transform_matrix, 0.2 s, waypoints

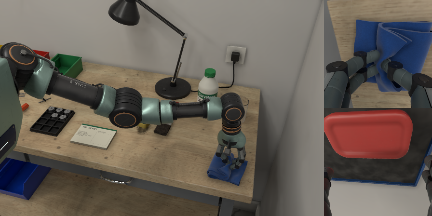R 655 -238 203, 34 -15 -93, 2 99 -15, 126, tips 0 -75 146, 12 74 147, -12 74 147. L 666 437 42, 14 0 -99, -99 11 -13, 0, tips 0 11 145, 12 -5 146, -12 -5 146. Camera 639 -389 877, -21 77 -61, 96 27 1
right matrix: -0.940 0.024 0.340 0.655 -0.028 0.989 -0.146 -0.238 -0.339 -0.147 -0.929 0.203; gripper: 0.126; thumb: 0.000 -0.075 0.146; index: 0.012 0.074 0.147; middle: -0.012 0.074 0.147
left matrix: -0.106 -0.985 0.135 0.666 -0.994 0.107 -0.002 0.437 -0.013 -0.135 -0.991 0.042; gripper: 0.000; thumb: 0.000 0.011 0.145; index: 0.012 -0.005 0.146; middle: -0.012 -0.005 0.146

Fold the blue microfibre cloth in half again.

right matrix: -0.940 0.024 0.339 0.655 -0.028 0.989 -0.147 -0.238 -0.339 -0.147 -0.929 0.203
left matrix: -0.106 -0.985 0.137 0.659 -0.994 0.107 -0.001 0.436 -0.013 -0.136 -0.991 0.052; thumb: 0.000 -0.019 0.127; index: 0.012 0.017 0.134; middle: -0.012 0.017 0.134
